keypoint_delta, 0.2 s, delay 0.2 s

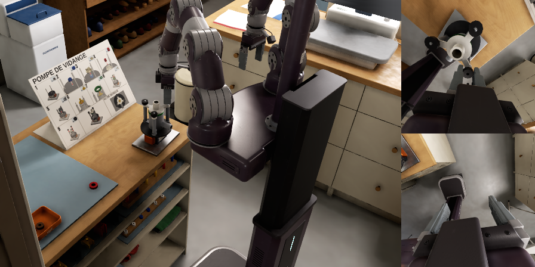R 246 850 1540, 0 100 0, 67 0 74, 94. L -69 975 1441, 0 100 0, -2 0 100, 24. Base. Camera 1159, 4 62 78, 100 -6 0

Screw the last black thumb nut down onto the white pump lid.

R500500500501500500501500500 L499511500511500475490500528 B500500500
